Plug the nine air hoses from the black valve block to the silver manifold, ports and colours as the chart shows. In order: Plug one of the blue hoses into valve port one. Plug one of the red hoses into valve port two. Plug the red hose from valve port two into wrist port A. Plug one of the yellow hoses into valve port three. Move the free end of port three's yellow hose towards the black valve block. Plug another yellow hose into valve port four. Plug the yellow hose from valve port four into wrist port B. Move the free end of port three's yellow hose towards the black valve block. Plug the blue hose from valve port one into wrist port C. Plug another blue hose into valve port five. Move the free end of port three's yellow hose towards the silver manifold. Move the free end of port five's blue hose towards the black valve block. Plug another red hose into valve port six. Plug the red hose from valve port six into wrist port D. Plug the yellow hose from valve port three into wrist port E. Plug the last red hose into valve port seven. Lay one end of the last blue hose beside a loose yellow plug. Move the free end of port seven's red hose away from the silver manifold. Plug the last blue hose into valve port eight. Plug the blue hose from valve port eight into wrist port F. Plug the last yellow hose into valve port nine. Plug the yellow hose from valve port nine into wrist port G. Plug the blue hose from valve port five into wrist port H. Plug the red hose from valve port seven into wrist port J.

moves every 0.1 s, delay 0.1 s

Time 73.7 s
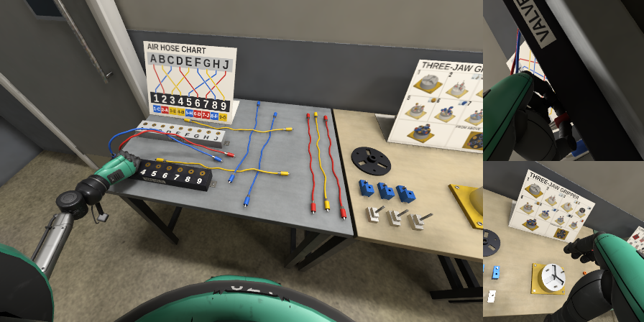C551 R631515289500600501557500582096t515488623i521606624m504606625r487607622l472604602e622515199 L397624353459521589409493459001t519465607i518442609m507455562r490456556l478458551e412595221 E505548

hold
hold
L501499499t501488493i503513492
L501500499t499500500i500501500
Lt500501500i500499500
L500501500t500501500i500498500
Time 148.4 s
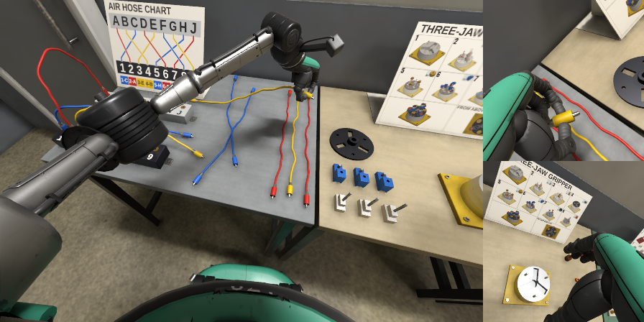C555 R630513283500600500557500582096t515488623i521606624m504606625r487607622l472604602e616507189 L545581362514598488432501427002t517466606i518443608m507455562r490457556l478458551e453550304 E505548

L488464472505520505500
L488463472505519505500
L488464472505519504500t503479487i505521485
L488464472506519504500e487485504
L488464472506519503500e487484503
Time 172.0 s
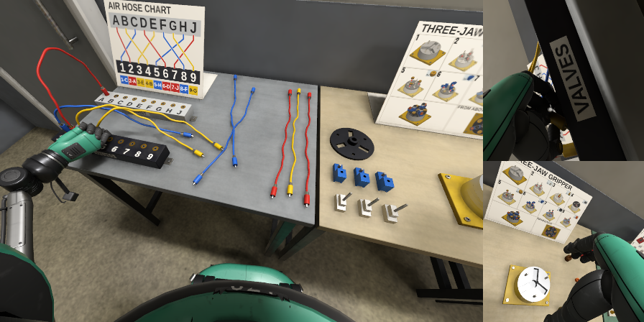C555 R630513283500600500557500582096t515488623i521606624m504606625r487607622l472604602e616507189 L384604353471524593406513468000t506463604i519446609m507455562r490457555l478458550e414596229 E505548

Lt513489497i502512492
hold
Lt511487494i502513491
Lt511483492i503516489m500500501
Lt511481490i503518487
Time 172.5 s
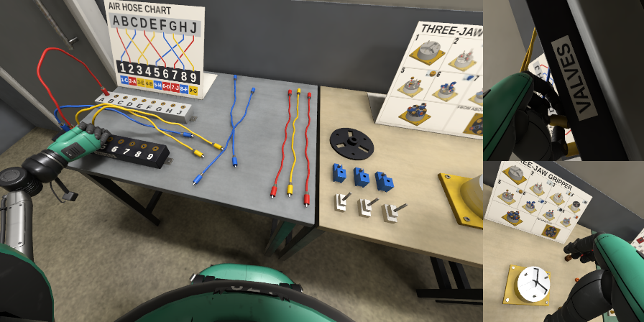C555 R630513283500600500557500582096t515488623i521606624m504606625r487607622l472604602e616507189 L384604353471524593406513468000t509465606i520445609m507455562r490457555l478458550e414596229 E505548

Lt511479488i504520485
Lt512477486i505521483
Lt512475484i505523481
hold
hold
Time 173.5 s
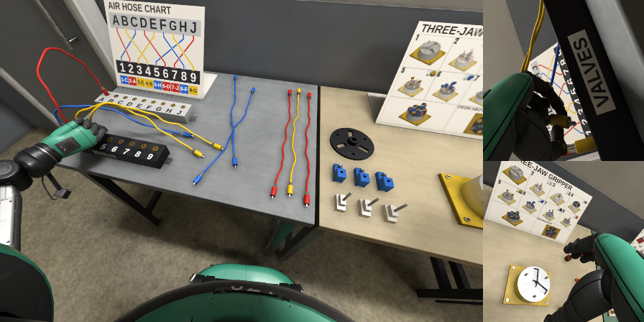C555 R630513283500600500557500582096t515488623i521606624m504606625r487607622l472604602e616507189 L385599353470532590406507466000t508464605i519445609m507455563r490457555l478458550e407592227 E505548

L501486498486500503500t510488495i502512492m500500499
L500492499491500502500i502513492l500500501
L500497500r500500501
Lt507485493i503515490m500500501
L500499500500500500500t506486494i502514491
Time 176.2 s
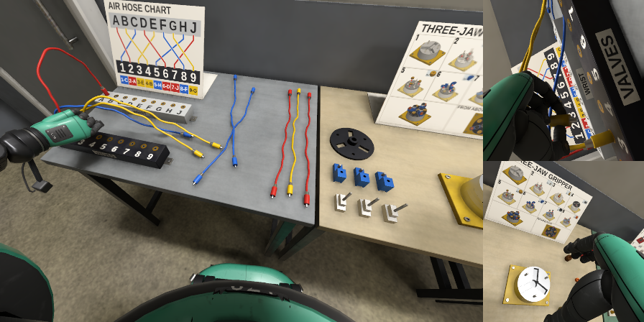C555 R630513283500600500557500582096t515488623i521606624m504606625r487607622l472604602e616507189 L385595352469542585406500466001t511466606i518444610m507455562r490457556l478458551e399586226 E505548

hold
Lt505493497i502509494
Li502509495
hold
hold
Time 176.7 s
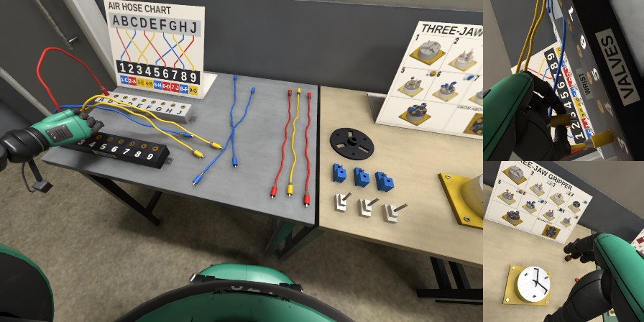C555 R630513283500600500557500582096t515488623i521606624m504606625r487607622l472604602e616507189 L385595352469542585406500466002t512466607i519444610m507455562r490457556l478458551e399586226 E505548

hold
Lm500500501
Li501508495
hold
hold
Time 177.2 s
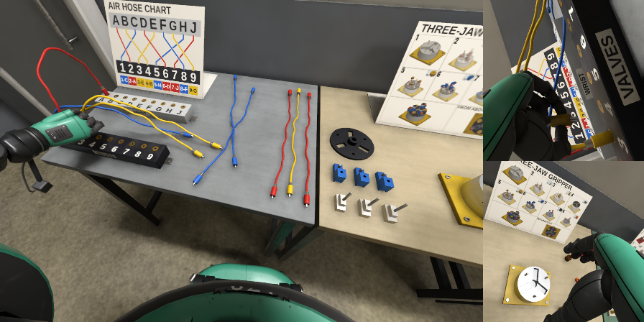C555 R630513283500600500557500582096t515488623i521606624m504606625r487607622l472604602e616507189 L385595352469542585406500466002t512466607i519443610m507455563r490457556l478458551e399586226 E505548

hold
hold
hold
hold
hold
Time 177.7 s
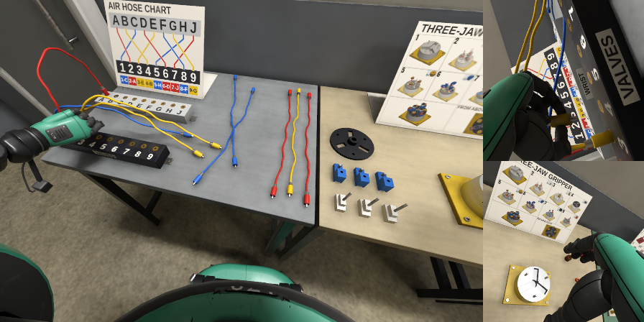C555 R630513283500600500557500582096t515488623i521606624m504606625r487607622l472604602e616507189 L385595352469542585406500466002t512466607i519443610m507455563r490457556l478458551e399586226 E505548

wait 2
Lt504492497i502510495m500501501r500500501l501501501
Lt504488495i503513493
Lt504486494i503515491
Lm500500499r500500499
Ll500499499
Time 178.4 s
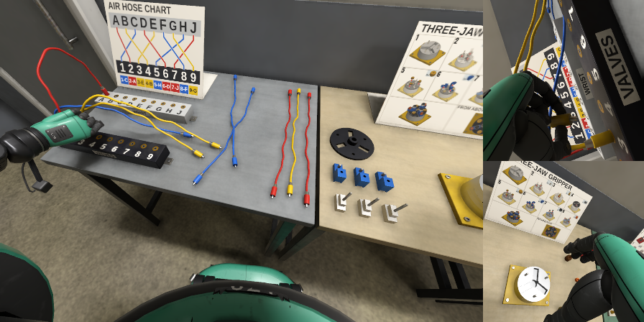C555 R630513283500600500557500582096t515488623i521606624m504606625r487607622l472604602e616507189 L385595352469542585406500466001t511466606i518444610m507456564r490457557l478459552e399586226 E505548

Lm500499499
hold
hold
hold
hold
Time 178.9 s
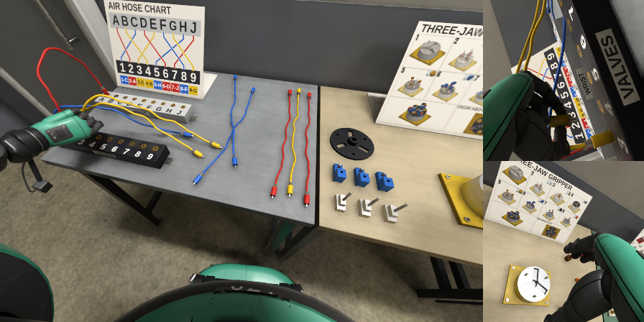C555 R630513283500600500557500582096t515488623i521606624m504606625r487607622l472604602e616507189 L385595352469542585406500466001t511466607i518444609m507455563r490457556l478458551e399586226 E505548

Lt504486493
Lt511488494
Lt514488494
hold
Lt512488494
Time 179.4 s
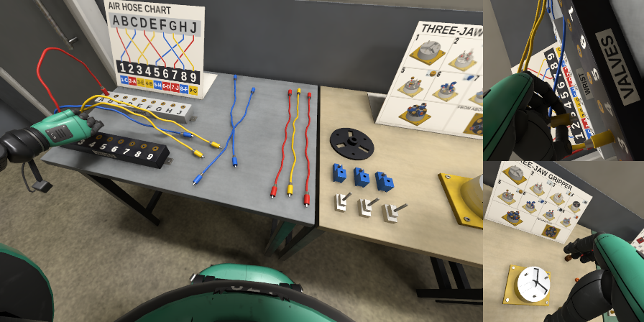C555 R630513283500600500557500582096t515488623i521606624m504606625r487607622l472604602e616507189 L385595352469542585406500466002t518467607i518444610m507455563r490457556l478458551e399586226 E505548

Lt510487493
Lt508488493i503512492
Lt509494496i501506496
Lt503495498
Lt499497499
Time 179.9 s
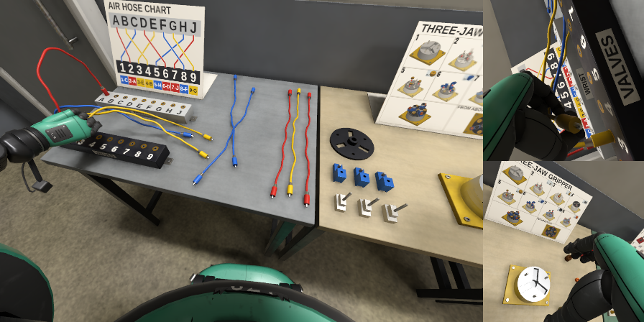C555 R630513283500600500557500582096t515488623i521606624m504606625r487607622l472604602e616507189 L385595352469542585406500466000t535456601i521457602m507455563r490457556l478458551e399586226 E505548

Lt496498500
hold
hold
hold
hold
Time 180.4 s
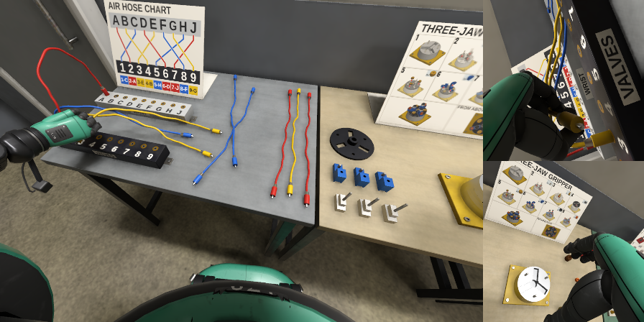C555 R630513283500600500557500582096t515488623i521606624m504606625r487607622l472604602e616507189 L385595352469542585406500466000t532455601i521458601m507455563r490457556l478458551e399586226 E505548

hold
hold
L501504499499500500500t487507505i498487507m499502511r500503510l501503509
L502508499497500499500t486513505i498481506
L503510499496500499500t488517504i498479505m500502508
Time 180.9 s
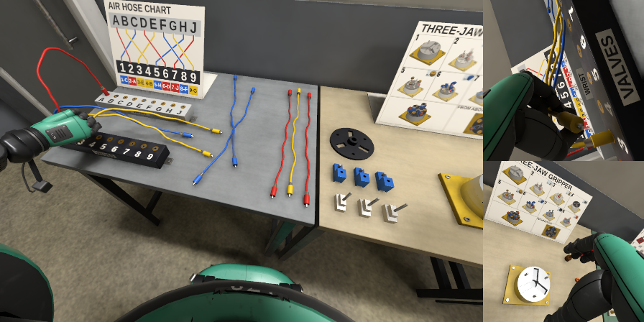C555 R630513283500600500557500582096t515488623i521606624m504606625r487607622l472604602e616507189 L385596352469543585406500466000t529456603i520453604m506457568r490459561l478460555e399586226 E505548

L503509500497500499500t491519502i497479501m500500502r500500502l500500502
L504510499497500499500t496514501i497484500m500499501
L503510499496500498500t498510501m500499501
L503506499493500497500t499505500
L502502500489500496500t499503499
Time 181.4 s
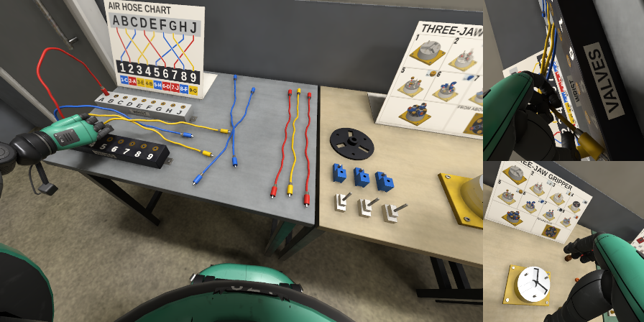C555 R630513283500600500557500582096t515488623i521606624m504606625r487607622l472604602e616507189 L387602351470550582406500465024t517480607i516426607m506456574r490460566l478461559e398586227 E505548

L502500500487500496500
L502500500486500495500
L502501500487500495500
L502500500487500495500
L502500500487500495500
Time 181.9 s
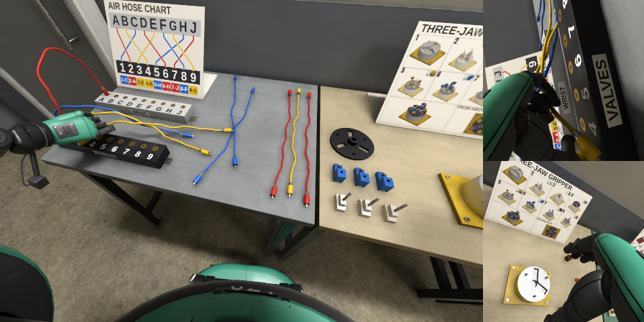C555 R630513283500600500557500582096t515488623i521606624m504606625r487607622l472604602e616507189 L388603351475568569406500465026t516482606i516425607m506456574r490460566l478461559e391579232 E505548

L502500500486500495500
L502501500486500495500
L502501500486500495500
L503501500487501495500
L502501500487501495500
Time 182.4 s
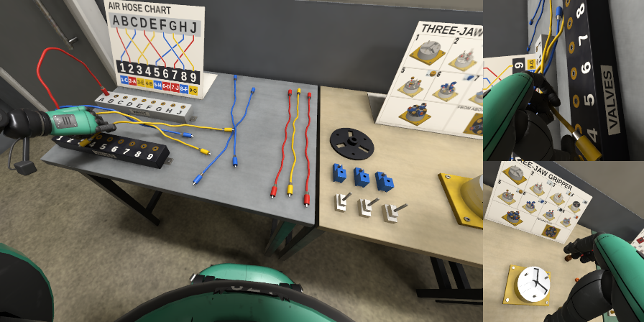C555 R630513283500600500557500582096t515488623i521606624m504606625r487607622l472604602e616507189 L389604350481584550406500465026t516482606i516425607m506456574r490460566l478461559e386573241 E505548

L502501501487500495500
L502501501487500495500t501500500
L501500500492500497500
L500498499496500499500t502500500
L501490498498500499500l501500500
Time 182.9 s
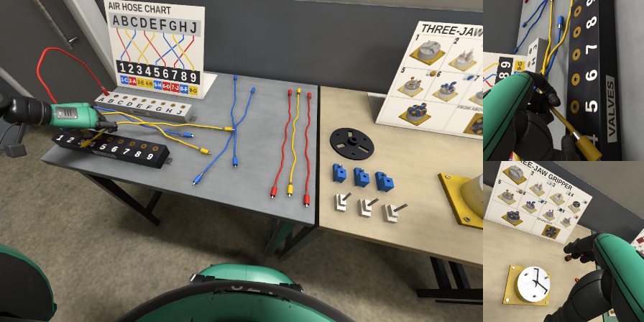C555 R630513283500600500557500582096t515488623i521606624m504606625r487607622l472604602e616507189 L390605350488593534406500466026t516482606i516425607m506456574r490460566l478461559e385568247 E505548

L501482497498500499500t500500501
L502477497497500499500
L502476497496500499500t499500500
L502476497496500499500
L501476496497500499500
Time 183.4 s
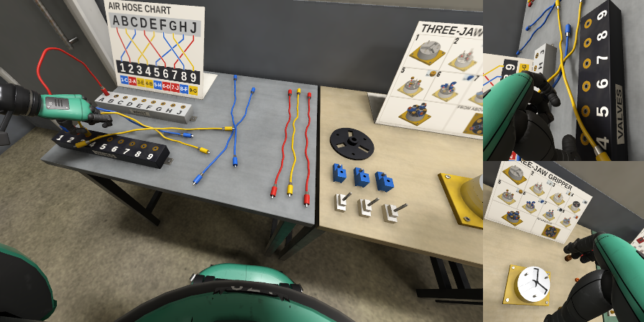C555 R630513283500600500557500582096t515488623i521606624m504606625r487607622l472604602e616507189 L391596348489595529406500466026t517482607i516425607m506456574r490460566l479461559e382564249 E505548

L501476496497500498500
L501477497497500498500
L501486498497500499500
hold
hold
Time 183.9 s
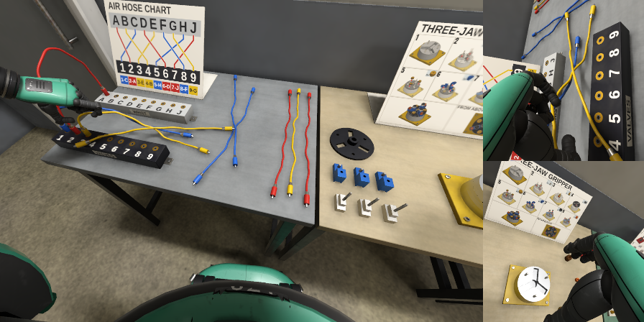C555 R630513283500600500557500582096t515488623i521606624m504606625r487607622l472604602e616507189 L391586347491597524406500466026t517482606i516425607m506456574r490460566l479461559e381560251 E505548

L500500500
hold
L513500502497498499500t500495500i500505500
L535502506490495496500
L554503509485491493500
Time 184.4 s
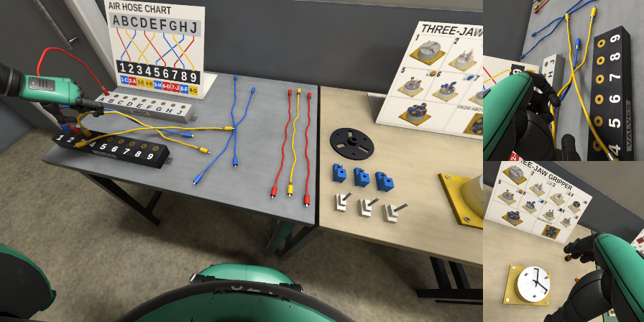C555 R630512283500600500557500582096t515488623i521606624m504606625r487607622l472604602e616507189 L397587347493598518407500463021t516478606i517428607m506456574r490460566l479461559e382560254 E505548

L561502510483488492500i500505500
L561502509484485492500
L561501508486483491500t500501500i500503500
L560501508487481490500t500497499i501506498m500500499l500500499
L560499508488479490500t500499500i500501500m500500501l500500501
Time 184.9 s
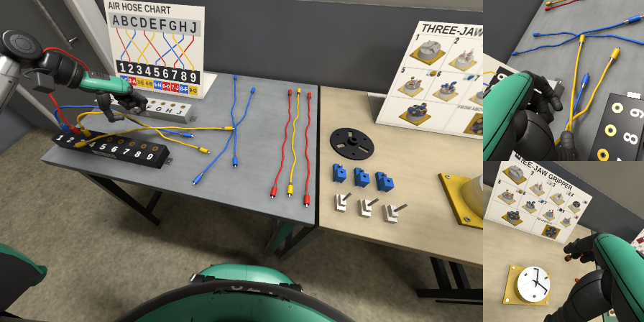C555 R630513283500600500557500582096t515488623i521606624m504606625r487607622l472604602e616507189 L431588351509599489422500437015t516476606i518435607m506456574r490460566l479461559e390565266 E505548

L559499509489478490500t500498499i500502499m500500501l500499500
L559500508491477489500t501498500i500497501m500500501l500500501
L558500508492476489500i500498501
L558500507494475489500t501499501
L556502507495475490500
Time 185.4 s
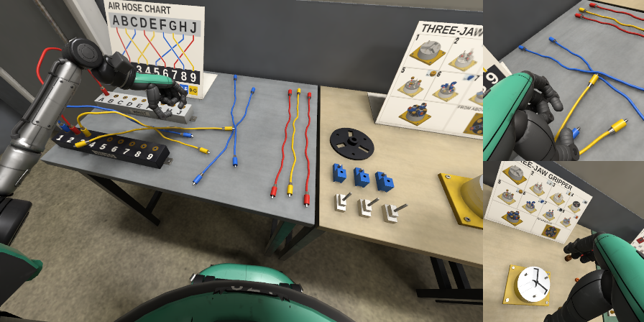C555 R630513283500600500557500582096t515488623i521606624m504606625r487607622l472604602e616507189 L459588355530594482450499413013t517473606i518433608m506456575r490460566l479461560e399573272 E505548

L555507506496474490500
L550516506497474491500
L543528505499473493500
L534536504500477495500
L526537503500484497500
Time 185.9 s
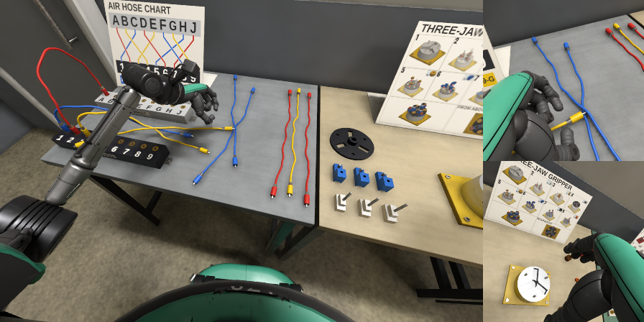C555 R630513283500600500557500582096t515488623i521606624m504606625r487607622l472604602e616507189 L484599359548588497494500400013t518473607i518433608m506456575r490460566l479461560e411583271 E505548

L516528502500491499500
L507515501
hold
hold
hold
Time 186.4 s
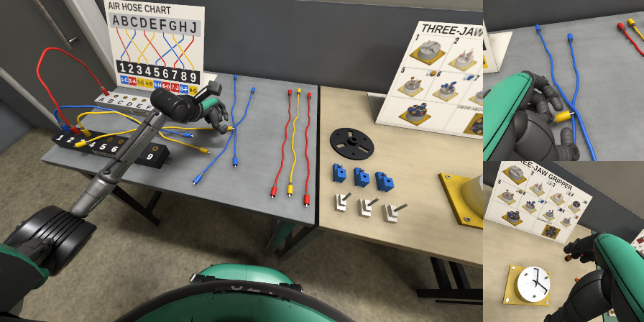C555 R630513283500600500557500582096t515488623i521606624m504606625r487607622l472604602e616507189 L487605359548588499499500400013t518473607i518433608m506456575r490460566l479461560e415587269 E505548

hold
hold
hold
L499500500
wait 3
L500512511500501499500
L501524520
L501529520
L502525514
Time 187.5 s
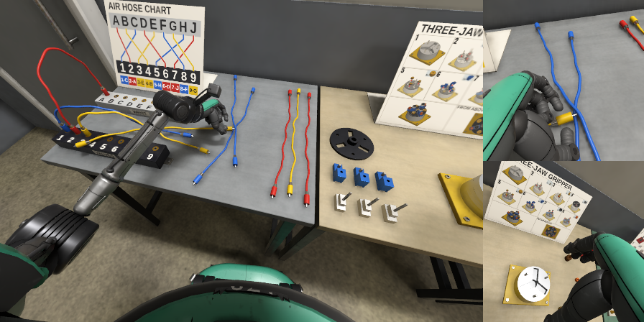C555 R630513283500600500557500582096t515488623i521606624m504606625r487607622l472604602e616507189 L487611364549587499498499400013t518473607i518433608m506456575r490460566l479461560e418587271 E505548

L501520507
L501516502
L500509499
hold
hold
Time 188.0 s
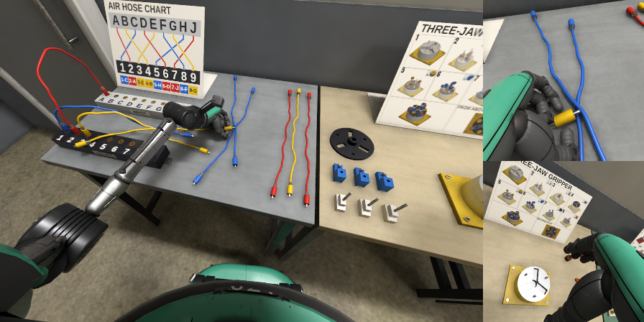C555 R630513283500600500557500582096t515488623i521606624m504606625r487607622l472604602e616507189 L488619366549587499498500400013t518473607i518433608m506456574r490460566l479461560e419588270 E505548

L500501500
hold
L500501500500501500500
hold
L500500500500500500500
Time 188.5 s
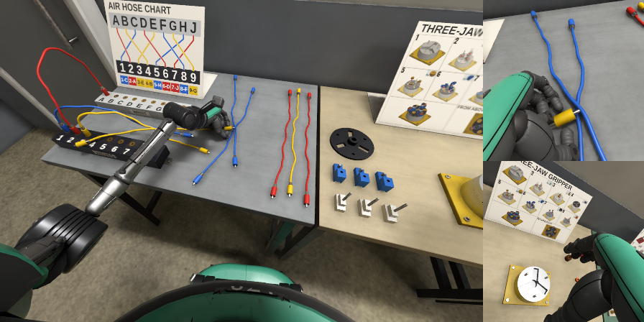C555 R630513283500600500557500582096t515488623i521606624m504606625r487607622l472604602e616507189 L488619366549587499497500400013t518473607i518433608m506456574r490460566l479461560e419588271 E505548

Lt500499500i500501500
Lt500495500i500505500
hold
Li501505500
Lt500498500i501505500
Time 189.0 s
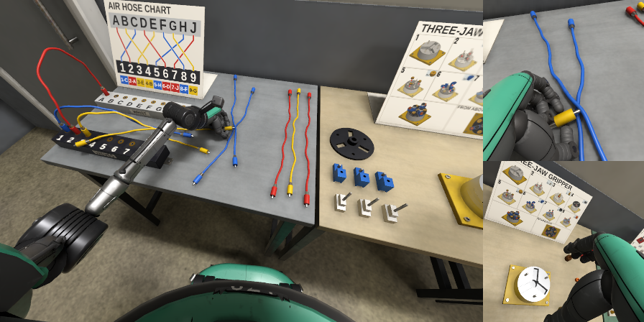C555 R630513283500600500557500582096t515488623i521606624m504606625r487607622l472604602e616507189 L487619366549587499498500400007t518469607i518438608m506456574r490460566l479461560e419588270 E505548

Li501505500
Lt500498500i500505500
Lt500501499i500502499
Lt501491495i502509494m500500498r500499499l500500498
Lt502482489i504517488m500500497r500500497l501500497
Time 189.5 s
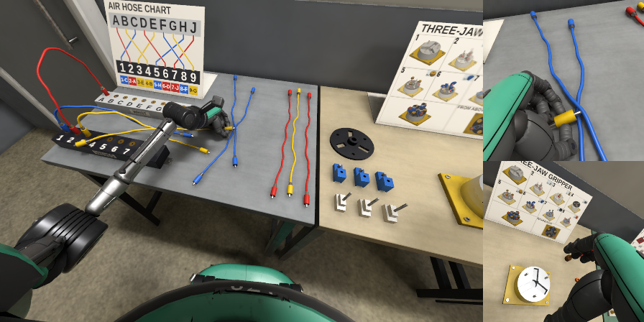C555 R630513283500600500557500582096t515488623i521606624m504606625r487607622l472604602e616507189 L488619366549587499498500400005t518469606i518441608m506456574r490460566l479461560e419588270 E505548

Lt503477487i505521485m500500497
L503484499500502501500m500500497r500500497l501499497
L508463498500504501500m500500497r500500497
L520454495501508503500t503479488m500500497l500500498
L533461490501513505500m500500497r500500497l500500498
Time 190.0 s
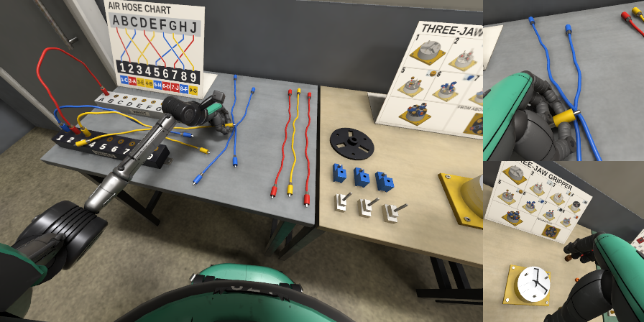C555 R630513283500600500557500582096t515488623i521606624m504606625r487607622l472604602e616507189 L491608366547588497493500400001t518465605i519443607m506456569r490460561l479460555e420586274 E505548

L541472488501517507500i505521486m500500497l500500498
L542478488501519508500
L540482489502519508500m500500497r500499498l500499498
L540482488502519507500
L540483488503519506500
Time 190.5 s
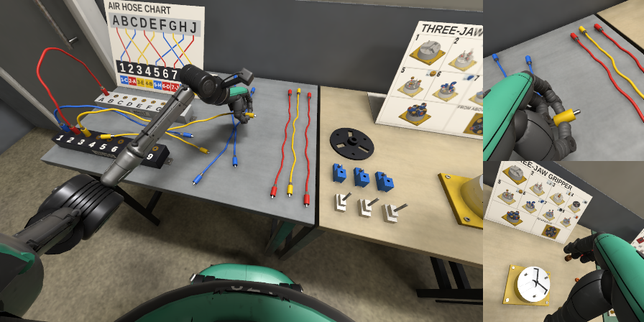C555 R630513283500600500557500582096t515488623i521606624m504606625r487607622l472604602e616507189 L511597359532594487462500407001t518465605i518442607m506456564r490459558l478459552e430580286 E505548

L540482488503519506500m500499498r500499498l500499499
L539481488504519506500
L538479487505518506500
L533476484505518506500r499498499
L528471482505519506500
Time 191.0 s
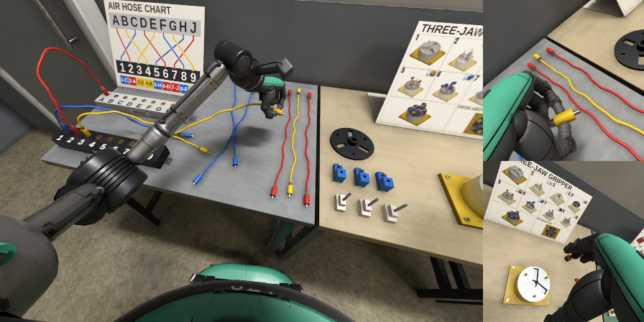C555 R630513283500600500557500582096t515488623i521606624m504606625r487607622l472604602e616507189 L528589354519597485437500422001t518465605i518442607m506455562r490458556l478458551e443572294 E505548

L520467481505519505500
L513464479506519504500
L504462479506518504500
L498460479506519504500e497478511
L493461479506519504500e490472513
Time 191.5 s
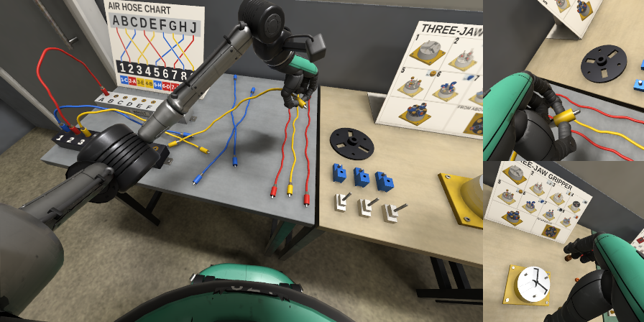C555 R630513283500600500557500582096t515488623i521606624m504606625r487607622l472604602e616507189 L535570343505600492414500450001t518465605i518442607m506455562r490457556l478458551e447562300 E505548

L491462480507519503500e489473511
L490462480507518503500e489473509
L489461480507518502500e489472509
L489461479507519502500e492475507
L489462479506519502500e497480505
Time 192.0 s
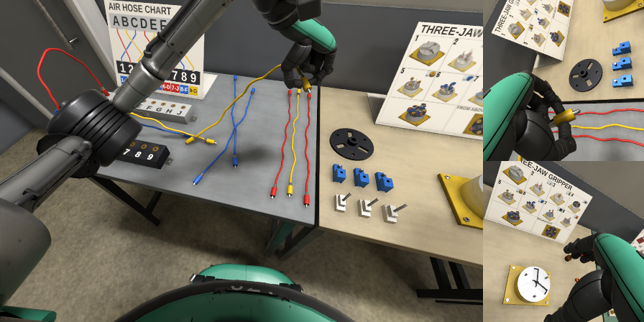C555 R630513283500600500557500582096t515488623i521606624m504606625r487607622l472604602e616508189 L530552334500600503403501477001t518465605i518442607m506455562r490457556l478458551e441549305 E505548

L488462480506519501500
L486463480507519501500
L481465480507519500500
L475467480507518500500
L466472482507518499500
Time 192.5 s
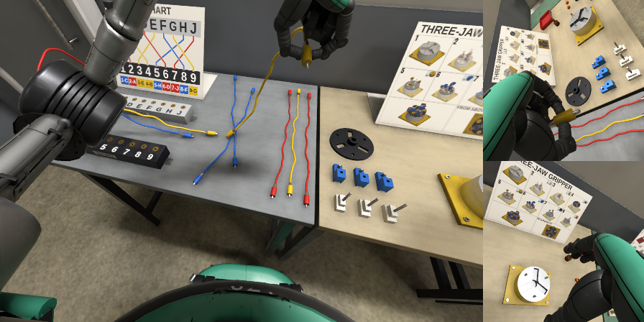C554 R630513283500600500557500582096t515488623i521606624m504606625r487607622l472604602e616508189 L523534325502599515400500510001t518465605i518442608m506455562r490457556l478458551e439541306 E505548

L457478484507519499500e469493497
L449487487506519498500e455494492
L444494490505519498500e448497487
L441499492505519498500e452505483
L441501494505519498500e452506479
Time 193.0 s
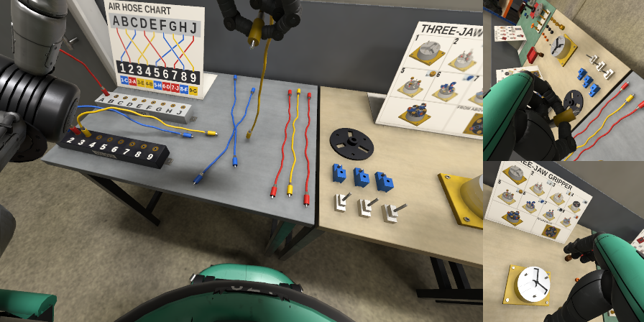C555 R630513283500600500557500582096t515488623i521606624m504606625r487607622l472604602e616508189 L497526317513596526410500544001t518465605i518442608m506455562r490457556l478458551e419540301 E505548

L441502494505519497500e452503475
L441502494504519497500e450500470
L441503493504519496500e456501468
L441503494504519496500e459499466
L441506495504518496500e465502466
